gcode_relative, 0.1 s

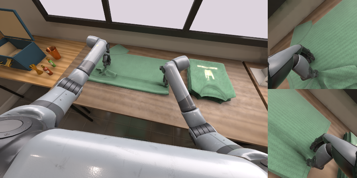R 569 -164 34, -33 2 -94, 94 -7 -33, 35, tips 17 21 123, 26 72 125, 6 72 124, -15 73 121. L 682 315 36, -32 2 -95, -94 7 32, 35, tips 17 -21 123, 26 -73 124, 6 -72 125, -15 -72 121. Base. Head 8 58. Camera 118 10 614, 53 7 -85, 14 -99 0

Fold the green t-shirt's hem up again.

T1 G91 G1 X5.3 Y-1.2 Z0.0 A0.0 B-1.3 C0.0 S34.8
T2 G91 G1 X7.1 Y-1.1 Z-0.3 A0.0 B-1.4 C0.0 S35.5
